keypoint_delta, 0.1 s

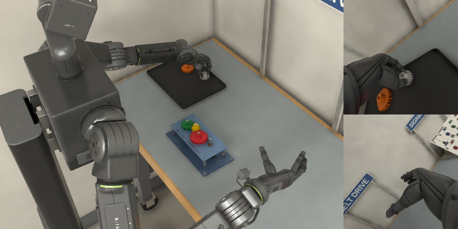R 205 891 750, 20 -1 98, 98 7 -20, 81, tips 13 -10 103, 18 89 104, 3 89 105, -11 90 102, -24 88 86. L 40 1248 1506, 3 100 3, -72 5 -70, 12, tips 12 -27 104, 20 -52 105, 5 -51 105, -8 -33 52, -18 -33 46. Base. Camera 1275, -5 70 71, 100 8 0

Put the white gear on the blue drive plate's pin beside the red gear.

R500500500 L500480496509499508492500491t501489497i499506498m500504498r500500499l500500498 B500500500
